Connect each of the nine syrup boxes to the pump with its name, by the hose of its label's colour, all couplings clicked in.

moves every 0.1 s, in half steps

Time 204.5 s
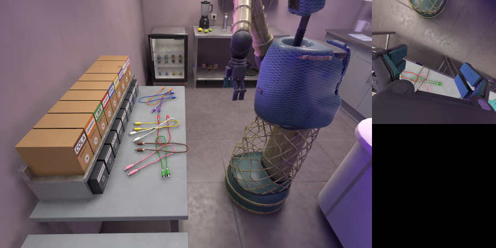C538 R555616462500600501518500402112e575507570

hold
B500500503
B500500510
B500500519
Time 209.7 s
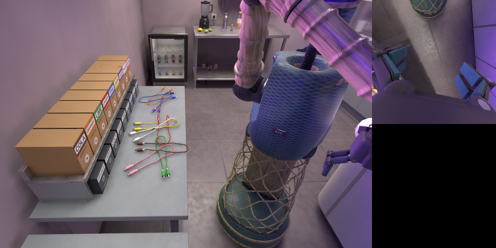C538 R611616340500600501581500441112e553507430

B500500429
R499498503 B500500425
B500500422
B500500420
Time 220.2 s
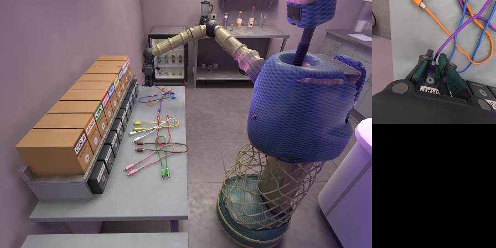C538 R424677607488599499504499400015e543581630

R474534491
R487514492
hold
hold
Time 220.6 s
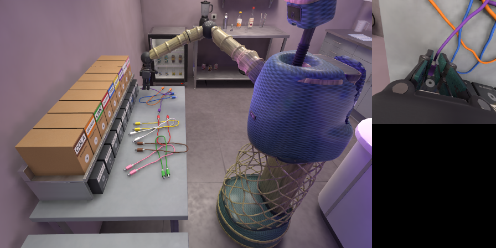C538 R421682606487599500503500400015e539581627

R500500500
hold
hold
hold
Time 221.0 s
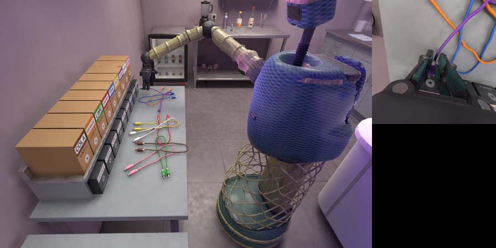C538 R421682606487599499503500400015e539581627

R496496495
R489498491501502502500
R486498488
R486498488
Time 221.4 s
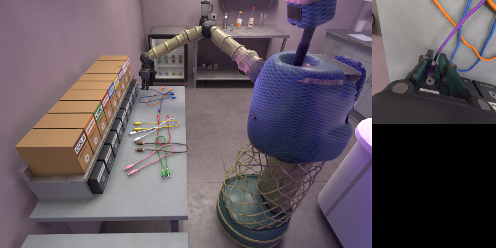C538 R419682605486599500502500400015e537581626

R489496491
R491498497
R492498501
R491498497
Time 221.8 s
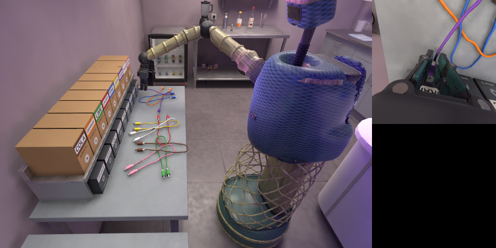C538 R416682604486599500502500400015e535581624

R490498495
R488496495
hold
R489498497
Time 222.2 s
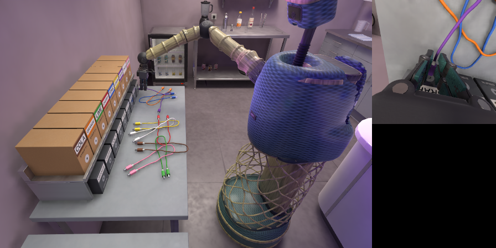C538 R416682604488599500502500400015e533580623

hold
hold
R497498497
R505498496499498504500
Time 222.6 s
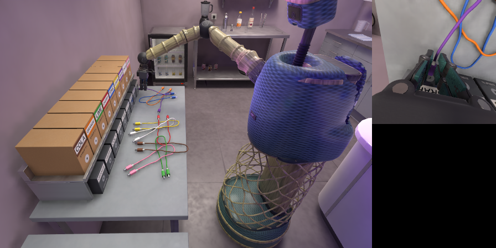C538 R416682603487599500502500400015e534580623

R506498498
Re504508507
R504498501
hold
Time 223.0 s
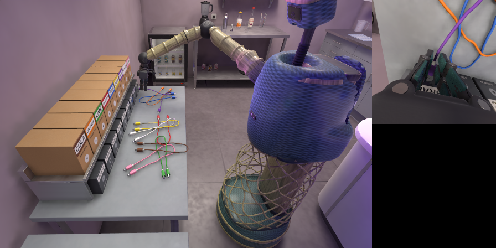C538 R416682603486599499503500400015e535581625

R503498501
hold
hold
R503500497
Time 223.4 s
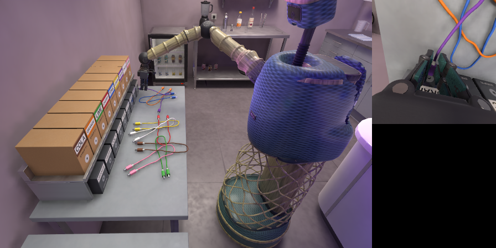C538 R417682604486599499503500400015e536581625

R506502498
R502500499
R497498499
R496498495
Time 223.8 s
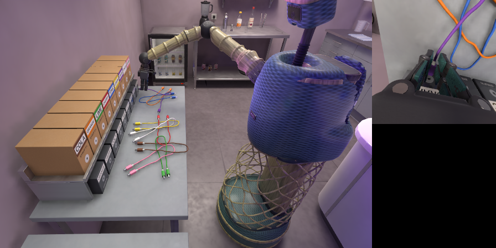C538 R417682604486599499503500400015e536581625

hold
hold
hold
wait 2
R502496499
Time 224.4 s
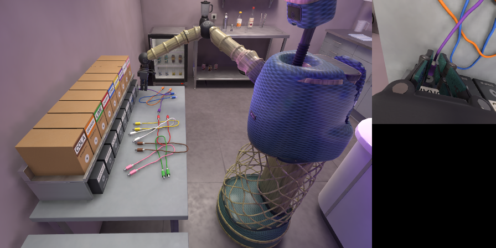C538 R417682603486599499503500400015e535581625

hold
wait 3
R499498498
R497498499
R495498497
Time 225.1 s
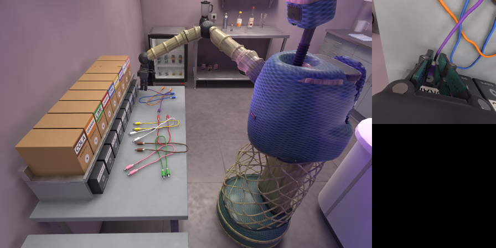C538 R416682603486599499503500400015e535581624

R491498499
R491498499
hold
R496500499
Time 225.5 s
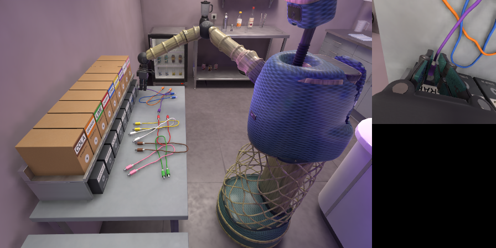C538 R415682603486599499503500400015e534581623

R497500499
hold
R497500499
R491500499
R485500499
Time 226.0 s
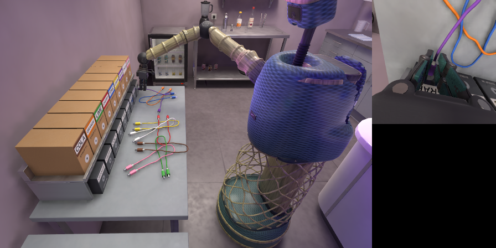C538 R415682603486599499503500400015e533581623

R480500498
R480500498
R479500498
R477500499
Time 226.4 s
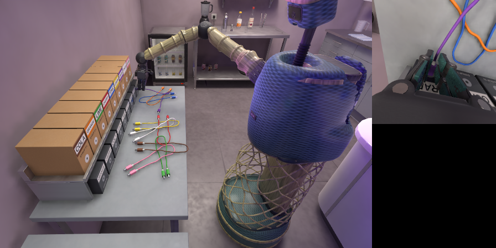C538 R412682603487599499503500400015e530581621

hold
hold
R494500500
R502502499
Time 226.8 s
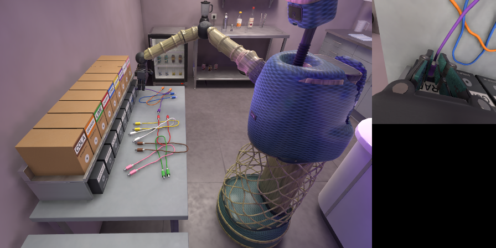C538 R412682603487599499503500400015e530581621

R504500499
hold
R502500499
hold
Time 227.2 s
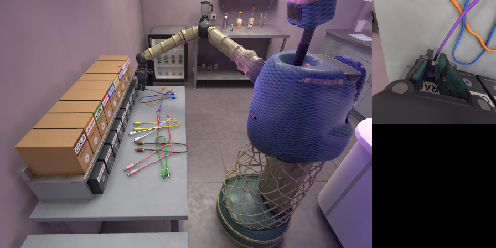C538 R412682603486599500503500400015e531581621

hold
R502500499500500500513
hold
hold
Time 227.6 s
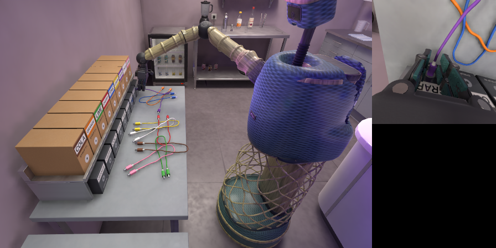C538 R412682603486599499503500400028e532581622

hold
hold
R501498497
hold
R499498496
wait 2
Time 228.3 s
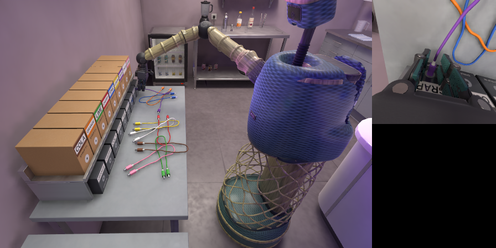C538 R412682603486599499503500400028e531581621

hold
R510468497e516494510
R518438490500500500516e528482514
R524436457500506500500e520468502
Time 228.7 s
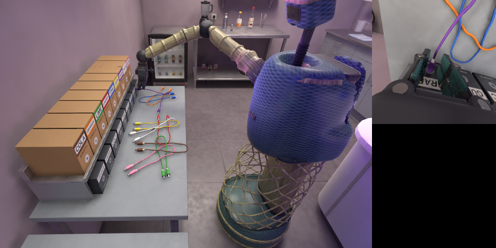C538 R414676602486599499503500400028e535579623

R526454416501514497500e501460485
R520476393501524496500e483456468
R517496390500534494500e472460457
R513514402498534494500
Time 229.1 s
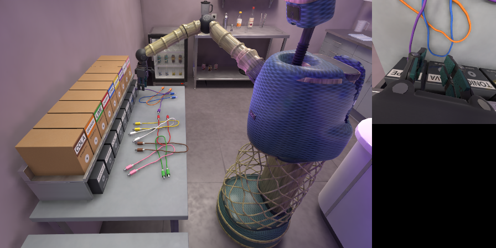C538 R419670582488599502485500401044e532569617

R505530425499528496500
R493542464499516498500
R485548499497506499500
R490532507
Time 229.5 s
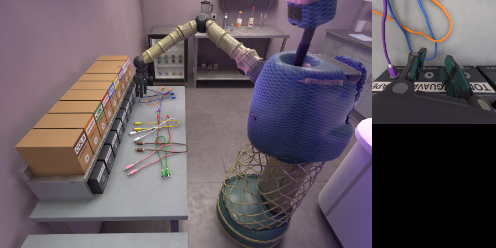C538 R418679573491600503471500404044e525569610

R498508501500500500500e497510503
hold
hold
R499518498500500500478
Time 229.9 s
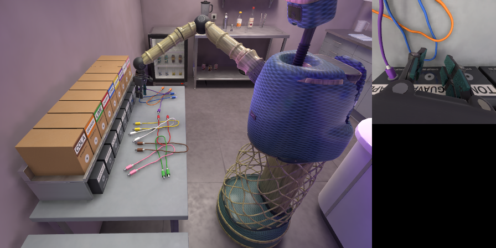C538 R417680573491600503471500404044e524570610

R497540499
R500546500501498502500
R501540497501496502500
R501534497e492520501
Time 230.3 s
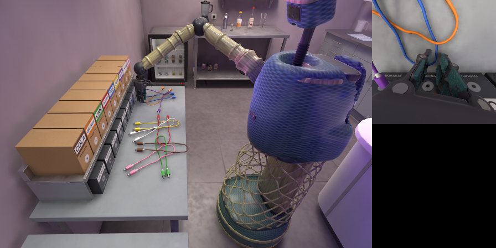C538 R417688573490599503472500404022e521573609

R499526498
R500516500
hold
R501504497
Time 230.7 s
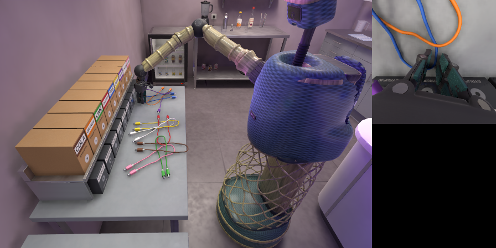C538 R417692573490599503473500404022e520575609

R501504497500500500490
R501504497500500500490
R501504497500500500490
R501502497500500500494
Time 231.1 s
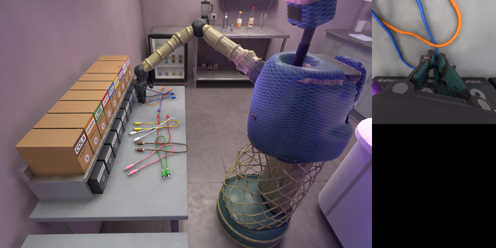C538 R417693573490599503473500404011e520575608

R501502497500500500494
hold
hold
hold
R500502500500500500490
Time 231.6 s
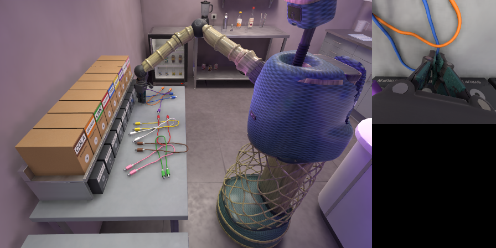C538 R417693572490599503473500404005e520575608

hold
hold
hold
hold
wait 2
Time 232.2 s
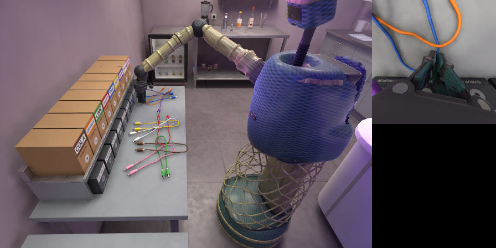C538 R417693572490599503473500404005e520575608

R501464502500506500500
R503424501500514500500e523468507
R515398493499524498500
R527394487499532496500
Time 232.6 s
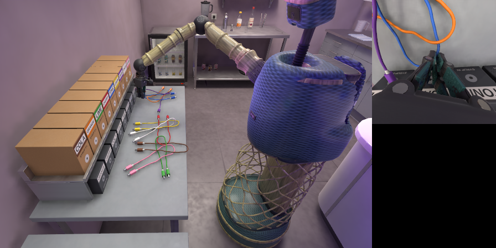C538 R418680573491599503463500407005e525569610

R534394487499538496500e539444502
R539398490498542494500e541446504
R543398490496544495500e542446501
R542396487496544495500e544446499
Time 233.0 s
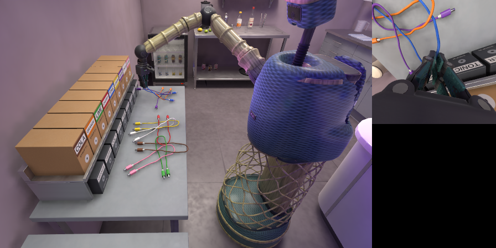C538 R425660571493600504440499420005e534556610

R540396487498544494500e542448495
R537394490499546496500e541446491
R535394491499546496500e543448490
R535392491497544497500e543450489
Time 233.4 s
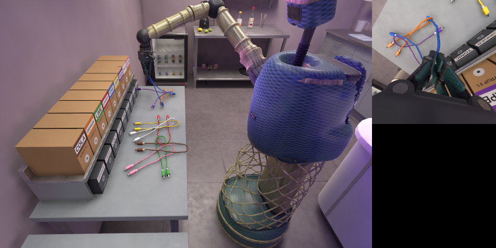C538 R434634568497600504414499449005e544545609

R533392492497544497500e542452487
R532392494497544497500e541452485
R529392493497542497500e538452482
R529394493497540497500e538456482
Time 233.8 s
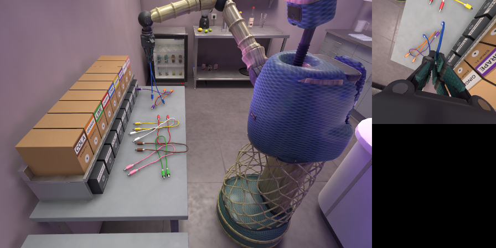C538 R440614567498600502403499476005e554534607

R527402493497534499500e536460480
R525412494497528499500e534466481
R520430496497518499500e523476486
R513450496e515484493
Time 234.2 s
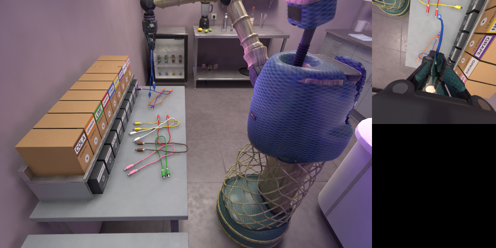C538 R446592566499600500400499500005e561527603

R506476498
R502492499
hold
hold
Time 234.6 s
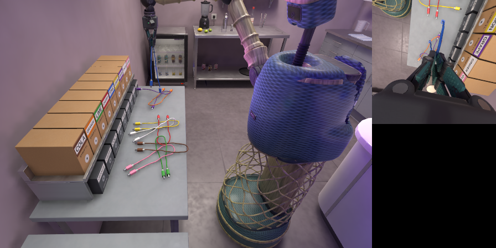C538 R447589566500600500400500501005e562526603

hold
hold
hold
hold
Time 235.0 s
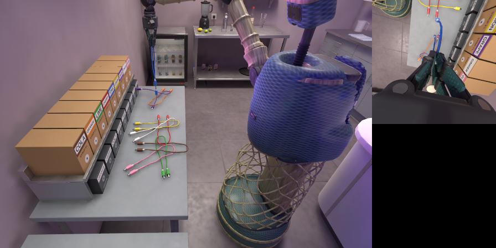C538 R447589566500600500400500501005e562526603

hold
hold
hold
hold
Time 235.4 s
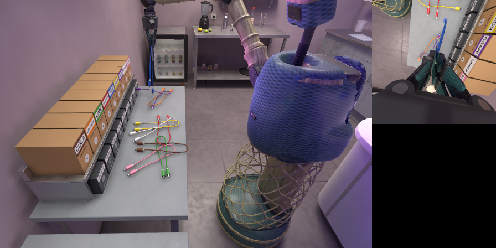C538 R447589566500600500400500501005e562526603

hold
hold
hold
hold
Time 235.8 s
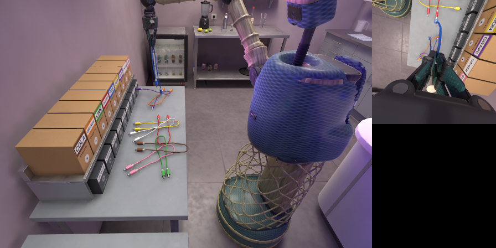C538 R447589566500600500400500501005e562526603

hold
hold
hold
hold
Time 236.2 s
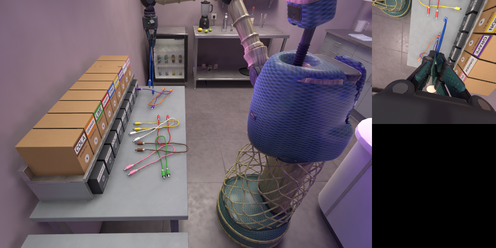C538 R447589566500600500400500501005e562526603

hold
hold
hold
hold
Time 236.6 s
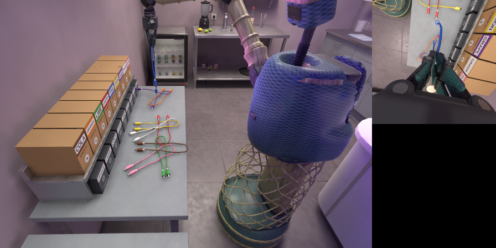C538 R447589566500600500400500501005e562526603

hold
hold
hold
hold
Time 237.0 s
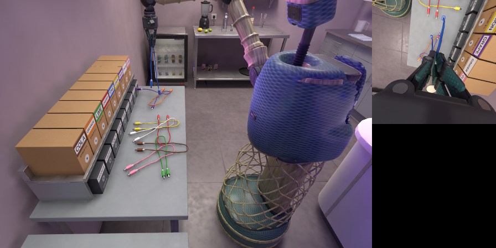C538 R447589566500600500400500501005e562526603

hold
hold
hold
hold
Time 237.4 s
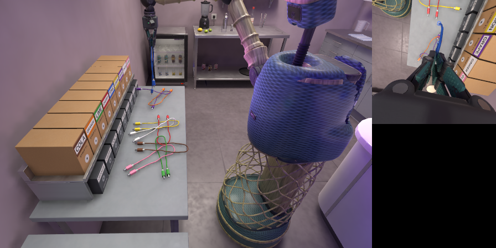C538 R447589566500600500400500501005e562526603

hold
hold
hold
hold
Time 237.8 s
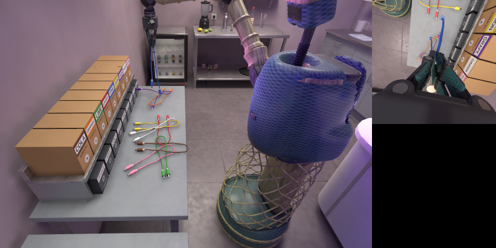C538 R447589566500600500400500501005e562526603

hold
hold
hold
hold
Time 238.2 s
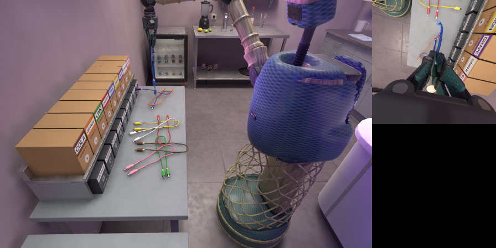C538 R447589566500600500400500501005e562526603

hold
hold
hold
hold
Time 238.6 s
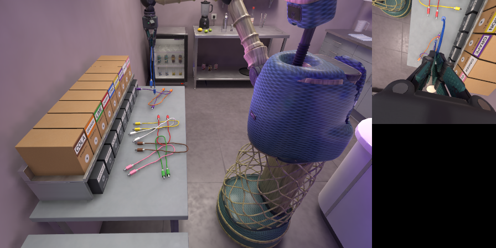C538 R447589566500600500400500501005e562526603

hold
hold
hold
hold
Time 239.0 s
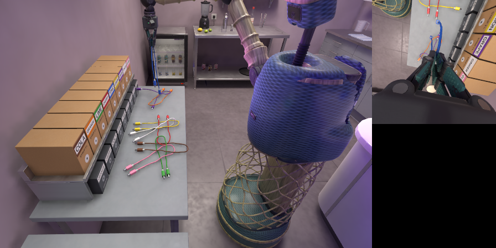C538 R447589566500600500400500501005e562526603

hold
hold
hold
hold
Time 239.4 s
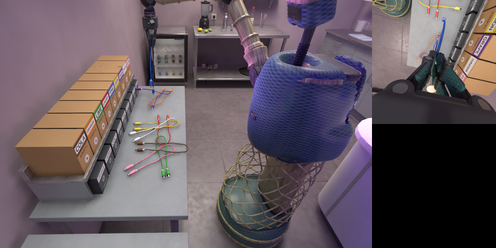C538 R447589566500600500400500501005e562526603

hold
hold
hold
hold
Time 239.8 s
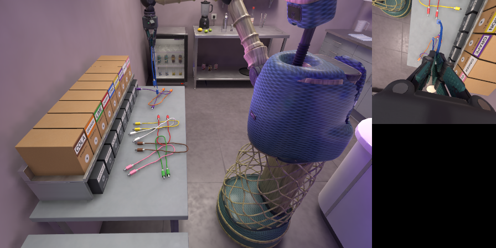C538 R447589566500600500400500501005e562526603

hold
hold
hold
hold
